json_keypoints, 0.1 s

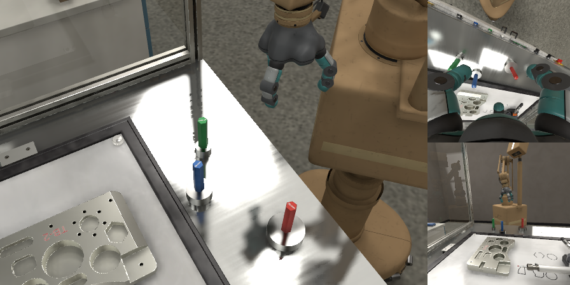R 233 297 270, -10 11 -99, -61 78 15, 96, tips 0 -58 119, 51 29 120, -51 29 120. Camera 192 922 850, 18 -60 -78, -96 -28 0
{"arm": {"points": [245.1, 283.1, 388.3, 269.0, 251.7, 260.9, 197.8, 342.0, 278.4], "thumb": [0.0, -57.7, 119.4], "index": [51.1, 29.5, 119.6], "middle": [-51.1, 29.5, 119.6]}}

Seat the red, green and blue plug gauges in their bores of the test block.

{"arm": {"points": [306.3, 304.8, 363.7, 323.5, 292.4, 236.3, 245.7, 343.4, 256.4], "thumb": [0.0, -45.7, 119.4], "index": [41.1, 23.5, 119.6], "middle": [-41.0, 23.5, 119.6]}}
